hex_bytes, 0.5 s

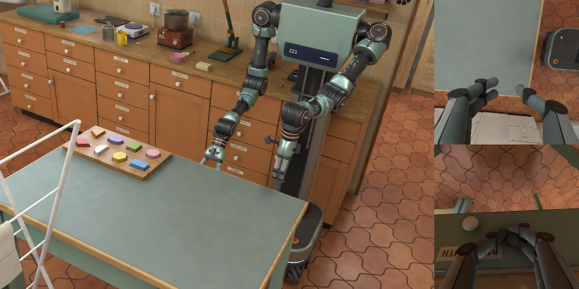R 48 1071 1486, -29 76 -58, 90 0 -44, 2, tips 0 -10 146, 12 9 147, -12 9 146. L 302 860 1252, -3 100 -5, 45 5 89, 28, tips 0 24 146, 12 -22 146, -12 -22 146. Base. Camera 1811, 5 52 85, 100 -9 0

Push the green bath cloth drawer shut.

7C97FD81E800800800F0A800800800800800800800811802800800800800800800C6D800800800800800800800800800800800800
